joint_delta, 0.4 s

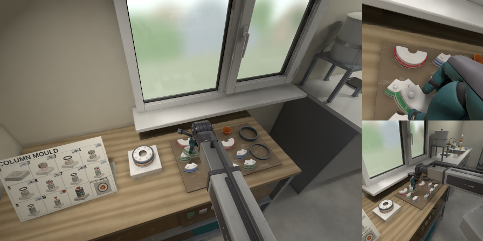R joints -35 87 103 -3 -64 30, 579 387 151, -27 12 -96, 95 16 -25, 5, tips 16 27 122, 16 63 122, 7 32 70, -8 29 64, -17 31 57. Torso joints 717. Base. Camera 30 206 883, 68 30 -68, 40 -92 0

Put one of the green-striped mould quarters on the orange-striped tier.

R391515530392439802495t502513496i501493498r500500499l501500501 B500500500
